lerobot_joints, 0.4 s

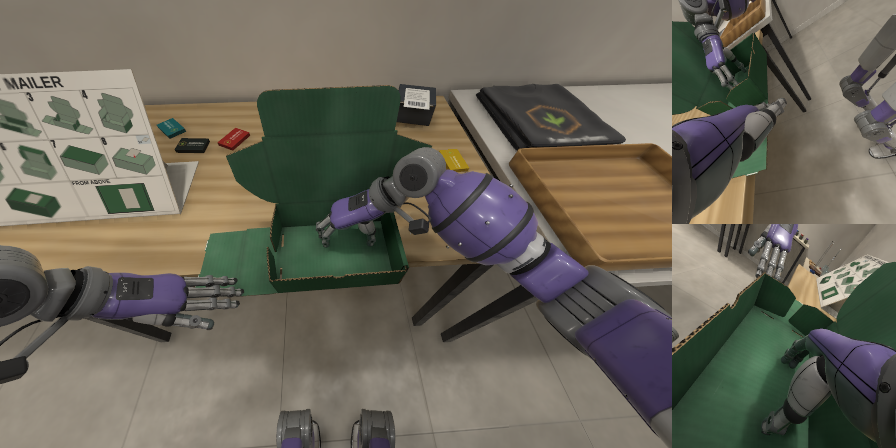R joints 66 30 -48 102 71 -74 -39, 451 -26 796, 0 1 -100, 5 100 1, 81, tips 15 -2 125, 23 94 126, 7 94 124, -10 40 65. L joints 56 98 -64 134 87 -33 -39, 281 278 808, -3 13 -99, -36 93 13, 29, tips 55 -104 74, 27 -143 97, 5 -153 102, -18 -146 96. Torso joints 392. Base. Head 0 55. Camera 170 0 1261, 57 0 -82, 0 -100 0
{"right_j1.pos": 66.1, "right_j2.pos": 30.3, "right_j3.pos": -48.0, "right_j4.pos": 101.5, "right_j5.pos": 70.5, "right_j6.pos": -74.0, "right_j7.pos": -39.0, "right_grip.pos": 84, "right_thumb_x.pos": 14.9, "right_thumb_y.pos": -2.1, "right_thumb_z.pos": 124.5, "right_index_x.pos": 23.5, "right_index_y.pos": 93.6, "right_index_z.pos": 125.7, "right_middle_x.pos": 6.7, "right_middle_y.pos": 93.8, "right_middle_z.pos": 124.4, "right_ring_x.pos": -10.3, "right_ring_y.pos": 40.1, "right_ring_z.pos": 65.3, "left_j1.pos": 55.9, "left_j2.pos": 97.9, "left_j3.pos": -64.5, "left_j4.pos": 134.5, "left_j5.pos": 87.0, "left_j6.pos": -33.1, "left_j7.pos": -38.7, "left_grip.pos": 30, "left_thumb_x.pos": 55.4, "left_thumb_y.pos": -104.1, "left_thumb_z.pos": 74.3, "left_index_x.pos": 26.6, "left_index_y.pos": -143.2, "left_index_z.pos": 97.2, "left_middle_x.pos": 4.7, "left_middle_y.pos": -153.4, "left_middle_z.pos": 102.2, "left_ring_x.pos": -17.9, "left_ring_y.pos": -146.3, "left_ring_z.pos": 96.1, "t1.pos": 392.1, "forward.pos": 0.0, "left.pos": 0.0, "turn_left.pos": 0.0, "pan.pos": 0.0, "tilt.pos": 55.0}

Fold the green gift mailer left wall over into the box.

{"right_j1.pos": 65.8, "right_j2.pos": 30.2, "right_j3.pos": -48.3, "right_j4.pos": 100.7, "right_j5.pos": 70.1, "right_j6.pos": -73.8, "right_j7.pos": -39.4, "right_grip.pos": 83, "right_thumb_x.pos": 14.8, "right_thumb_y.pos": 0.0, "right_thumb_z.pos": 124.8, "right_index_x.pos": 23.4, "right_index_y.pos": 94.0, "right_index_z.pos": 125.6, "right_middle_x.pos": 6.1, "right_middle_y.pos": 94.5, "right_middle_z.pos": 125.0, "right_ring_x.pos": -10.3, "right_ring_y.pos": 40.1, "right_ring_z.pos": 65.0, "left_j1.pos": 51.2, "left_j2.pos": 96.7, "left_j3.pos": -82.1, "left_j4.pos": 132.0, "left_j5.pos": 81.2, "left_j6.pos": -5.1, "left_j7.pos": -39.8, "left_grip.pos": 30, "left_thumb_x.pos": 55.1, "left_thumb_y.pos": -104.2, "left_thumb_z.pos": 74.4, "left_index_x.pos": 27.0, "left_index_y.pos": -142.8, "left_index_z.pos": 97.2, "left_middle_x.pos": 4.9, "left_middle_y.pos": -153.5, "left_middle_z.pos": 101.5, "left_ring_x.pos": -17.6, "left_ring_y.pos": -145.2, "left_ring_z.pos": 97.0, "t1.pos": 392.7, "forward.pos": 0.0, "left.pos": 0.0, "turn_left.pos": 0.0, "pan.pos": 0.2, "tilt.pos": 54.8}
